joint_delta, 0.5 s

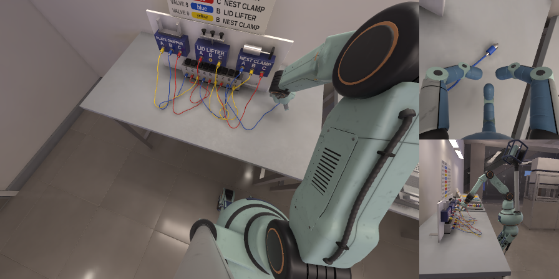R joints -11 35 105 99 -28 -1, 590 6 65, 49 -36 -79, -18 -93 31, 24, tips 0 -20 133, 17 10 133, -18 10 133. Torso joints 285. Base. Head 18 68. Camera 26 228 661, 35 12 -93, 31 -95 0

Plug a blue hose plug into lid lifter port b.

R520536464474522495499t500500500i500500500m500500500 B500500500 E499500
